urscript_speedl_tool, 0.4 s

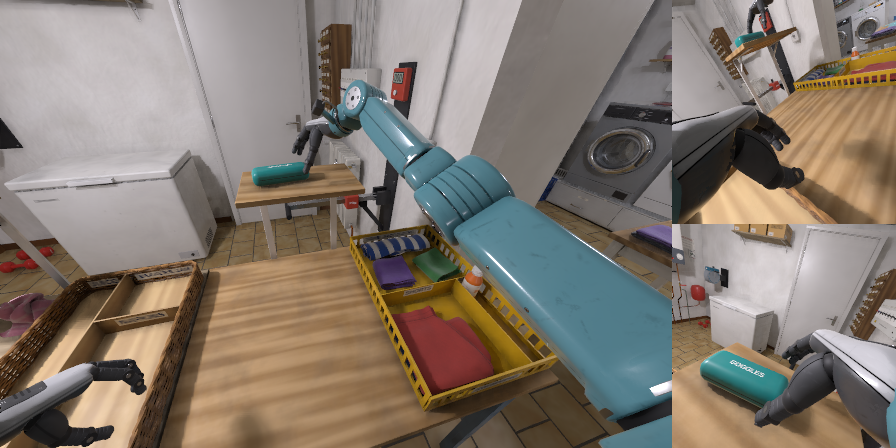R -91 194 591, -51 86 -2, -36 -19 92, 87, tips 15 -3 125, 21 98 126, 4 99 125. L -348 450 130, 39 92 7, -28 19 -94, 41, tips 15 -19 125, 21 -75 125, 4 -75 125. Base. Head -14 34. Camera 612, 0 57 82, 100 0 0

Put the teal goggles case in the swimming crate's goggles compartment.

speedl(in_tool([0.000, 0.001, 0.067, 0.00, 0.00, 0.00]), a=5) # right
rq_move(32) # right
set_thumb([0.000, -0.012, -0.002]) # right
set_index([-0.001, 0.006, -0.002]) # right
set_middle([0.000, -0.002, 0.000]) # right
speedl(in_tool([0.000, 0.000, 0.000, 0.00, 0.00, 0.00]), a=5) # left
rq_move(146) # left
set_thumb([0.000, 0.000, 0.000]) # left
set_index([0.000, 0.000, 0.000]) # left
set_middle([0.000, 0.000, 0.000]) # left
set_base([0.000, 0.000, 0.000])
set_head([0.00, 0.00])
